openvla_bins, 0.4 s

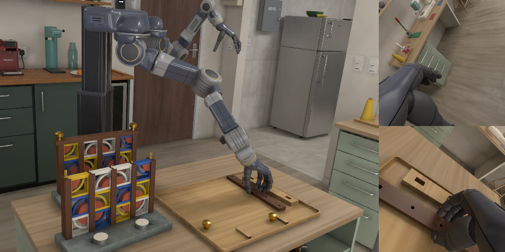R 227 226 1348, -8 95 29, 85 -9 52, 25, tips 15 31 125, 23 71 125, 4 72 125, -12 78 122, -28 79 109. L 188 -383 1905, -8 96 28, -99 -10 6, 96, tips 15 12 123, 21 -106 124, 4 -106 125, -13 -107 122, -28 -104 102. Base. Camera 604, 7 -96 -28

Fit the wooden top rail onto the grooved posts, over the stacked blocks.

97 94 96 125 154 136 28 128 128 128 128 128 128 128 128 128 128 128 128 128 128 128 128 128 128 128 128 128 255 128 128 128 128 128 128 128 128 128 128 128 128 128 128 128 128 128 128
